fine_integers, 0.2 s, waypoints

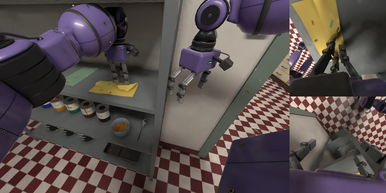R 435 -362 971, 0 0 -100, 0 100 0, 128. L 684 -175 954, -3 3 -100, 76 -65 -4, 8. Camera 214 -42 1229, 68 -38 -62, -48 -87 0
43545,-36210,97070,15,31412,-17,12792,68408,-17482,95368,-28196,-12936,268,795

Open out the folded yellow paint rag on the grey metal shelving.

43567,-36160,97102,20,31405,-6,12796,68515,-17512,95357,-28202,-12936,235,897
